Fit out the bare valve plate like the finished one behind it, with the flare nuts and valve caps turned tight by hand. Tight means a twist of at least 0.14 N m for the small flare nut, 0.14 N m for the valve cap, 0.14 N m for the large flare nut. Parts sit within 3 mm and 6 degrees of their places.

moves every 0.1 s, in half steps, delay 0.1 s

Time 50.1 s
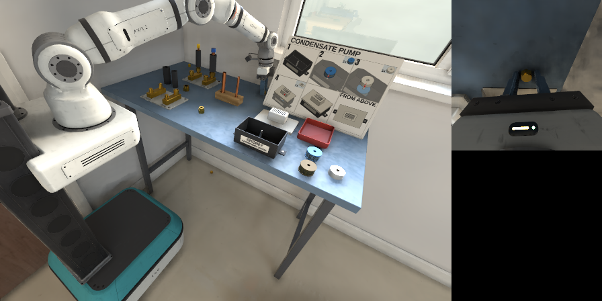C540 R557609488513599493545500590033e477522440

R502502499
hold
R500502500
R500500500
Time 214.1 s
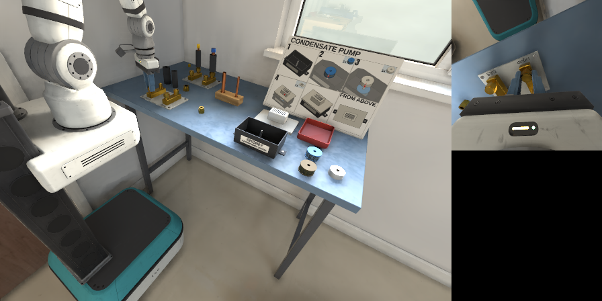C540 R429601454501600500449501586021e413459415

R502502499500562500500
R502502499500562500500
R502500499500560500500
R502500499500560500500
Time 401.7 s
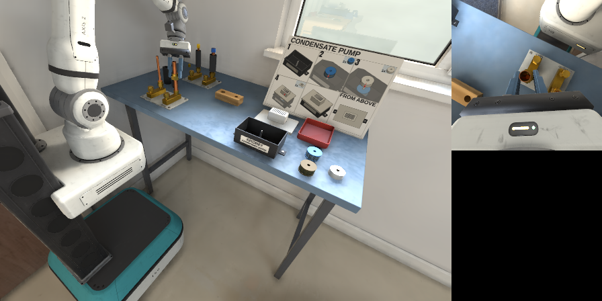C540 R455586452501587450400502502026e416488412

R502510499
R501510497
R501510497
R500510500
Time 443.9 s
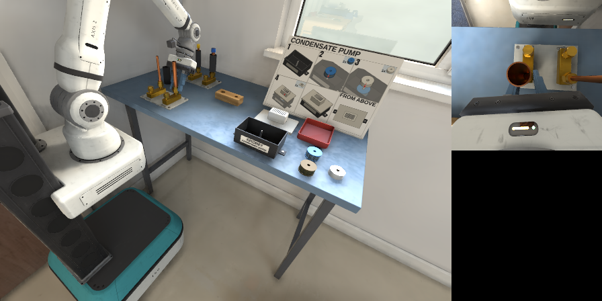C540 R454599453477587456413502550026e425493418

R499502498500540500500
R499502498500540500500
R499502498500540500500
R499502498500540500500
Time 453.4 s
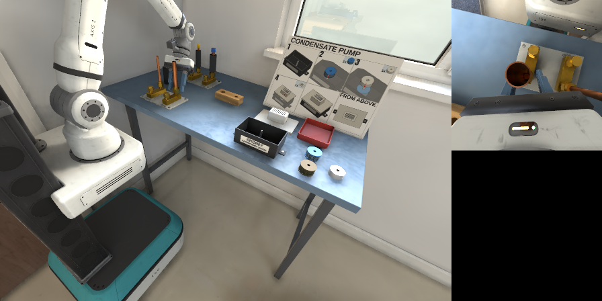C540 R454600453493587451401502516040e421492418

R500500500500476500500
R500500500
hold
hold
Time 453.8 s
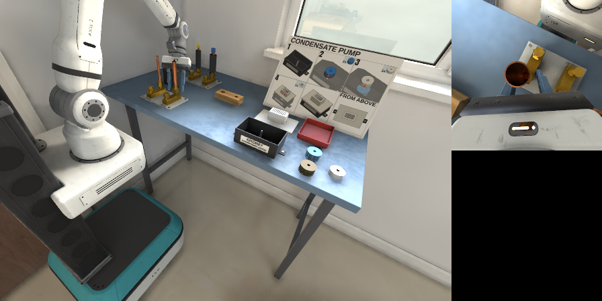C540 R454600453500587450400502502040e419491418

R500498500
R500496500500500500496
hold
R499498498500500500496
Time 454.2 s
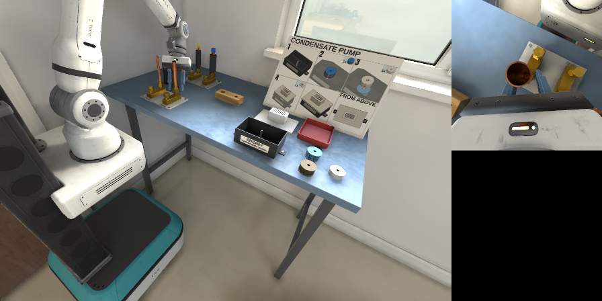C540 R454599453500587450400502502036e419491418

R500500500
R500500500500500500496
hold
R500500500500500500496
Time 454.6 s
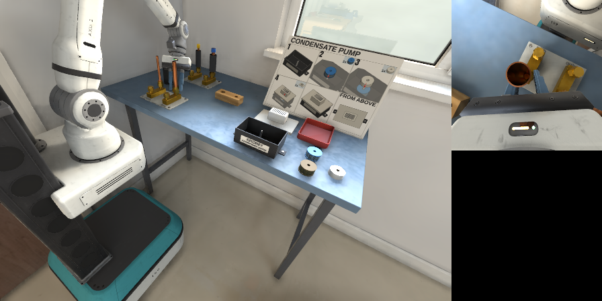C540 R455599453500587450400502502027e419491418

hold
R499500498500500500496
hold
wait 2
R499500498500510500500
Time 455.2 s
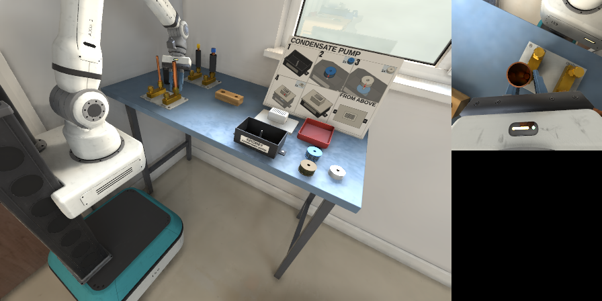C540 R455599453500587450400502502026e419491418

R499502498500524500500
R499502498500536500500
R499502498500540500500
R499502498500540500500
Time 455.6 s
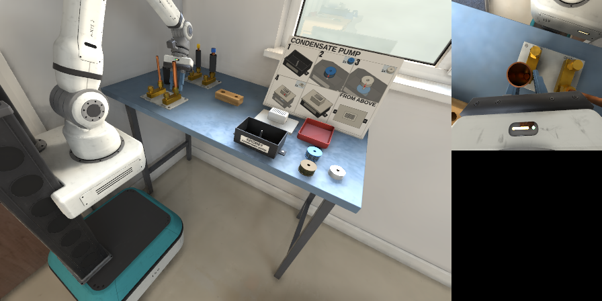C540 R454599453490587452403502523026e422492418

R499502498500540500500
R499502498500540500500
R499502498500540500500
R499502498500540500500
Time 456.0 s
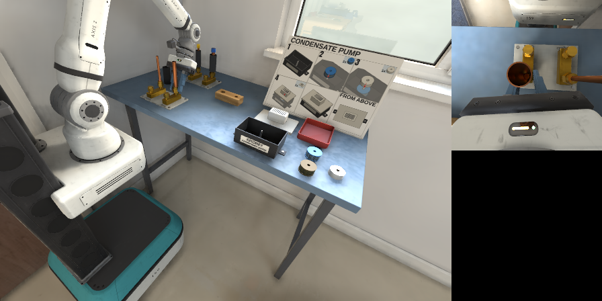C540 R454599453477587456413501550026e425493418

R499502498500540500500
R499502498499540498500
R499502498499542498500
R499502498500542500500
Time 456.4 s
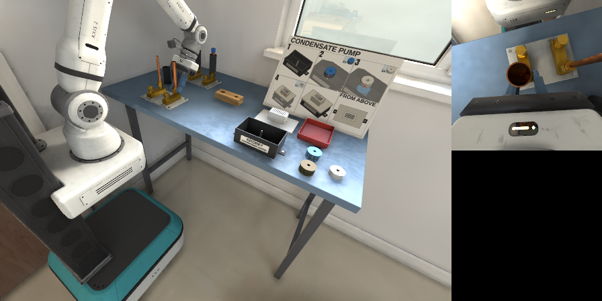C540 R454599453465587465431502572026e427493416

R499502498500540500500
R499500498499540498500
R499502498499540498500
R499502498500540500500
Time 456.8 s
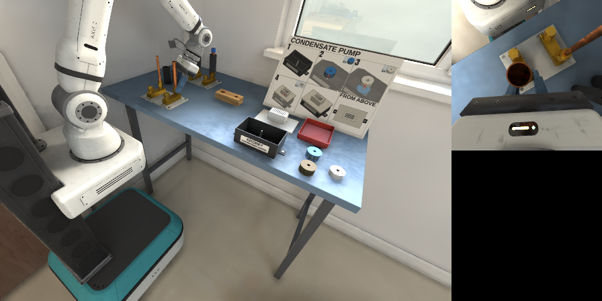C540 R454599454457587476454501589026e429492413

R500502500498540501500
R500502500498540501500
R499502498500540500500
R500502500499540498500
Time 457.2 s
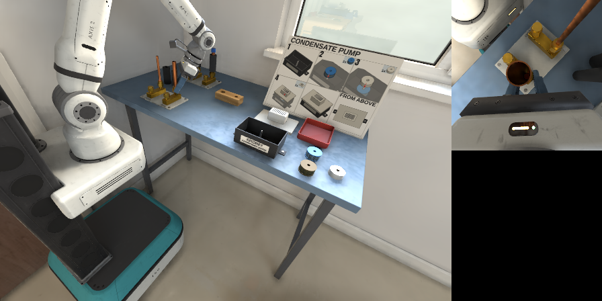C540 R454599454451587491484501599026e429491410

R500502500497540499500
R499502498500540500500
R499502498500540500500
R500502500497540499500
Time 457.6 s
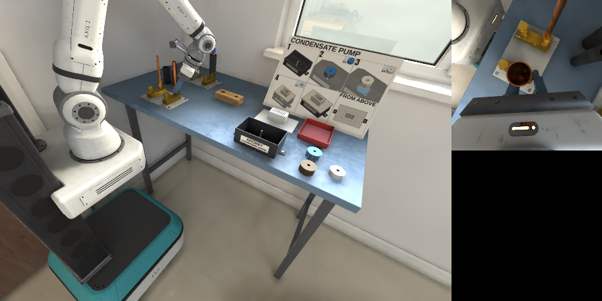C540 R455599454450587504509501600026e427490406

R500502500497540499500
R500502500498540501500
R499502498500540500500
R499502498500540500500
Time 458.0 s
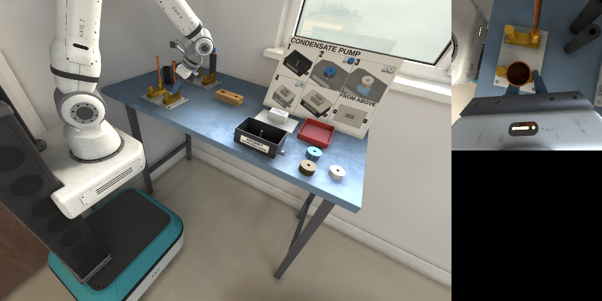C540 R455599454453587517537501593026e425488402

R499502498497540499500
R499502498497540499500
R501502497498540501500
R501502497498540501500
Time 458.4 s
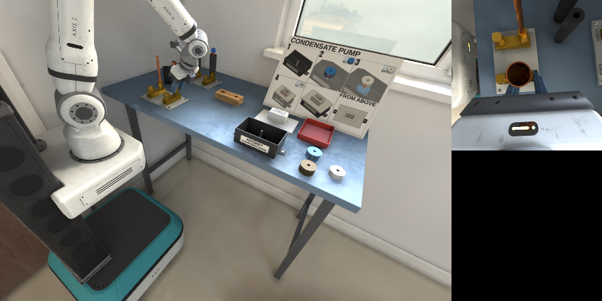C540 R455600454460587530562501579026e421486398

R501502497498540501500
R501502497498540501500
R499502498497540499500
R499500498497540499500
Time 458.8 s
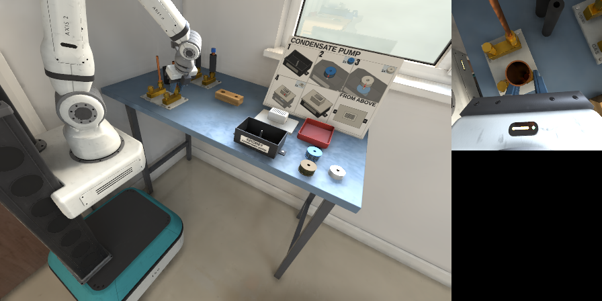C540 R455600454470587540582501558026e415485394

R501502497498538501500
R501502497498538501500
R501502497498540501500
R501502497498540501500
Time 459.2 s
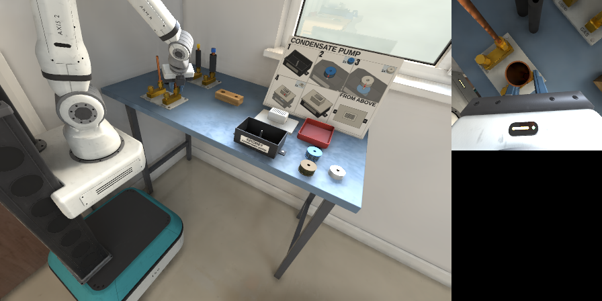C540 R456600454482587547594502533026e409484390

R501502497498540501500
R501502497498540501500
R501502497498540501500
R499502498498532501500
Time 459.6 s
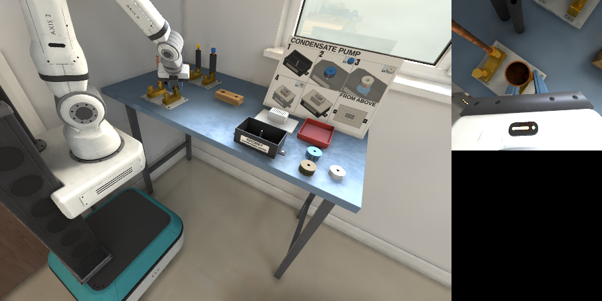C540 R456600454498587550600502502026e403483386

hold
R498502497
hold
hold
R500500500500500500500
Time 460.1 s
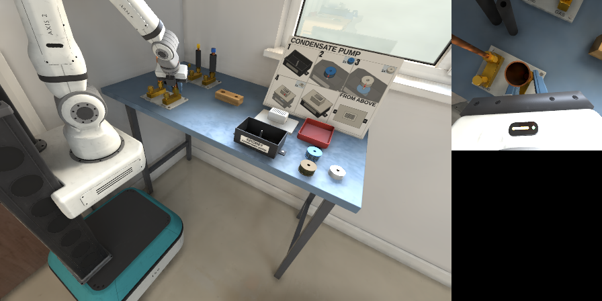C540 R456600454500587550600502497026e402483385

hold
hold
hold
R500500500500500500514
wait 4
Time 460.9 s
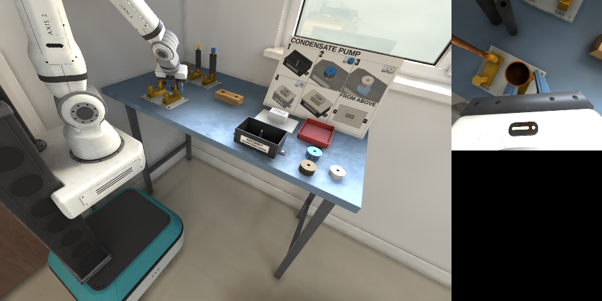C540 R456600454500587550600502497040e402483385

hold
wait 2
R499500498498484501500
R498500497498468501500
R499502498500460500500
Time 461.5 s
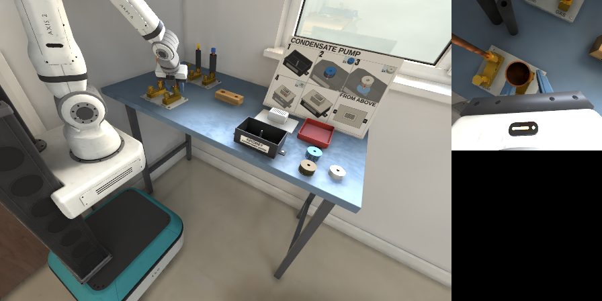C540 R456600454494587549600502508040e404483387

R499500498500460500500
R499500498500460500500
R502500499500460500500
R500500500500460500500
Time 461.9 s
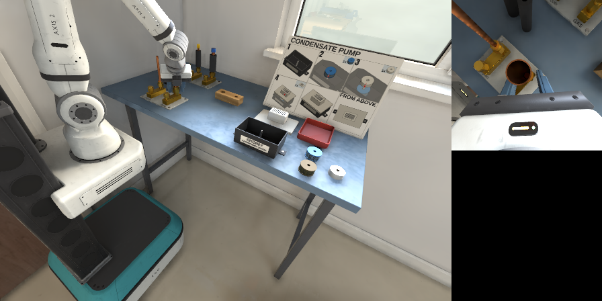C540 R456600454482587546595502533040e410484390

R500500500500460500500
R499498498500460500500
R499500498500460500500
R497500499500460500500
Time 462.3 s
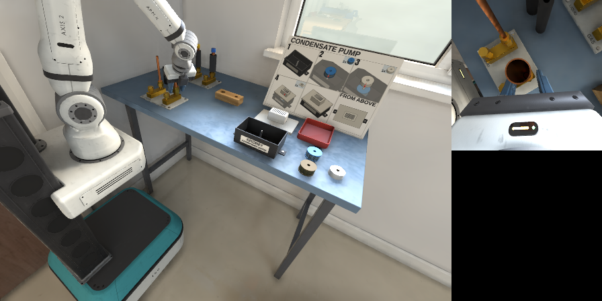C540 R456600454470587539581502558040e416485394

R497500499500460500500
R500500500500460500500
R500500500500460500500
R500500500498462501500
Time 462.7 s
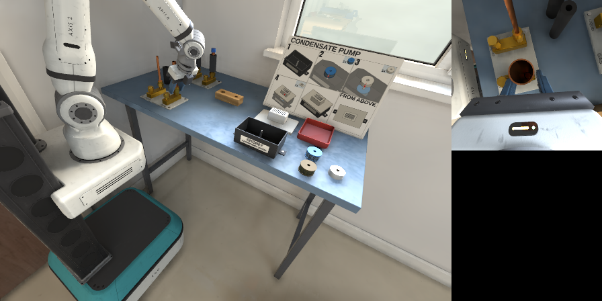C540 R455600454460587529561502579040e421487398

R499500498500462500500
R499500498500460500500
R499498498500460500500
R500498500500460500500
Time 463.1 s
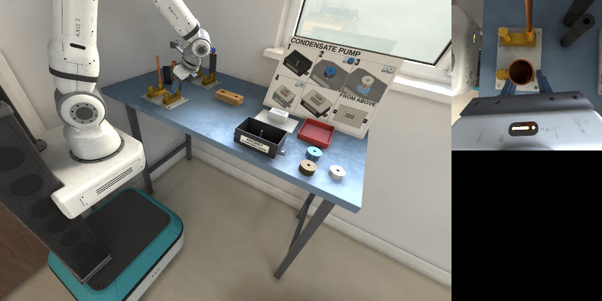C540 R455600454453587515534502594040e425488402

R500500500500460500500
R497500499500460500500
R499500498500462500500
R499500498500460500500
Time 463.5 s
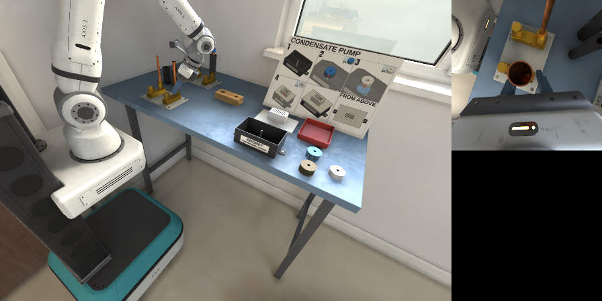C540 R455599454451587503509502600040e427490406

R500500500498460501500
R500500500498460501500
R500500500500462500500
R500500500500460500500
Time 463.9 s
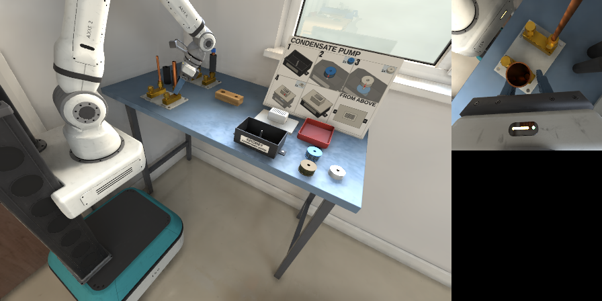C540 R454599454452587489481502598040e429491410

R501498502500460500500
R502500499500460500500
R501500497500462500500
R502500499500460500500
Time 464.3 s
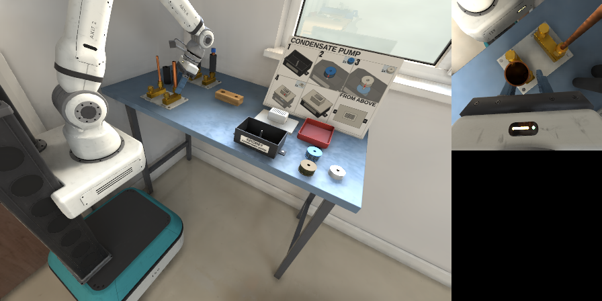C540 R454599454458587474451502587040e429492414

R502500499500460500500
R499500498500460500500
R499500498500460500500
R500500500500460500500
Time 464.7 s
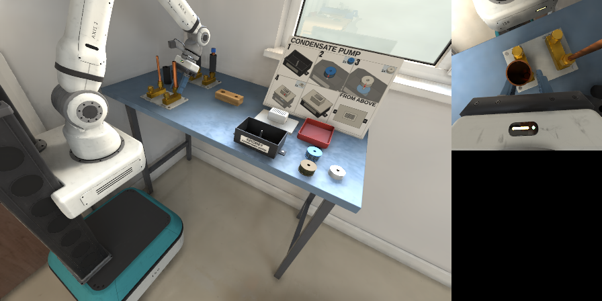C540 R454600453465587464431502572040e427493417

R500500500500462500500
R500500500500462500500
R502498499500460500500
R502500499500460500500
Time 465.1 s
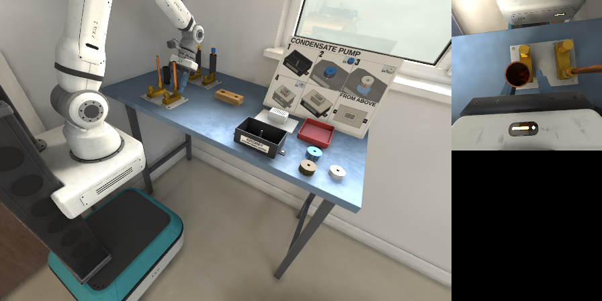C540 R454600453477587456413502550040e425493418

R499500498500460500500
R500500500500460500500
R500500500500460500500
R502500499500462500500
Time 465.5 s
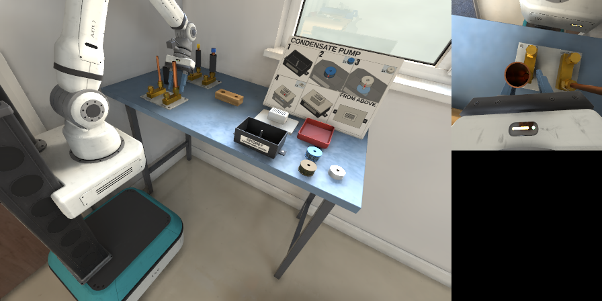C540 R454600453492587451402502520040e421492419

R502500499500464500500
R502500499500476500500
hold
hold
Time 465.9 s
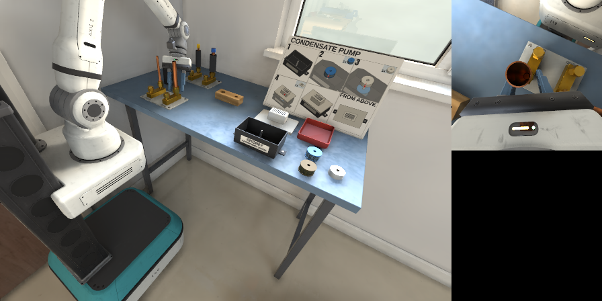C540 R454600453500587450400502502040e419491418

hold
R502498499
R502498499500500500496
hold
R500498500500500500496
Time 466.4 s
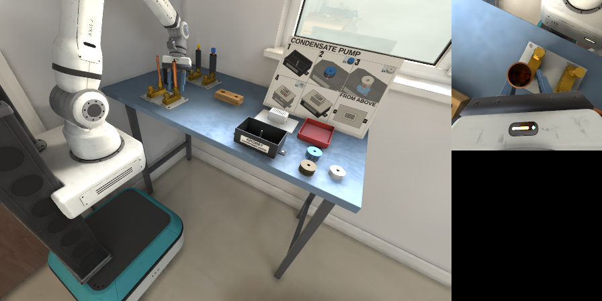C540 R455600453500587450400502502040e419491418

R500498500500500500496
R499500498500500500496
hold
R500500500500500500496
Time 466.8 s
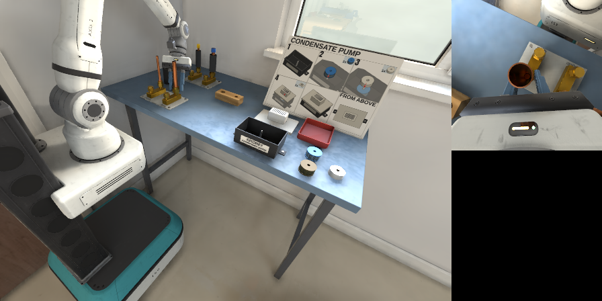C540 R455600452500587450400502502032e419491418

hold
R500500500500500500496
hold
R500500500500500500496
